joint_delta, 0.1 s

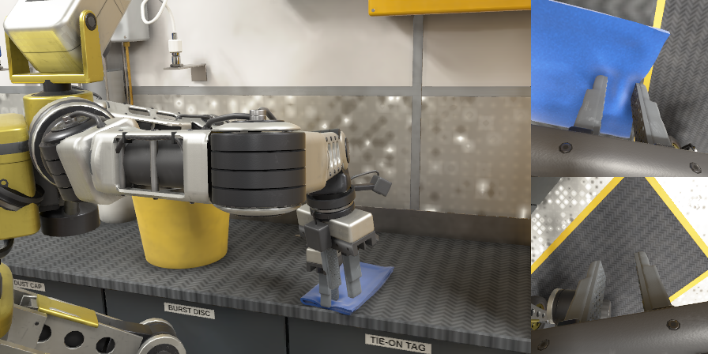R joints 106 68 -112 123 -96 73 -140, 393 -264 183, 17 5 -98, 26 -97 0, 31. L joints 77 2 -108 52 91 -68 -1, 517 13 18, 0 0 -100, -81 -59 0, 26. Torso joints 104. Camera -24 -999 561, 36 90 -24, 92 -38 -4

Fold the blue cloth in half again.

R500500500499501500500500 L497499499500499502501494
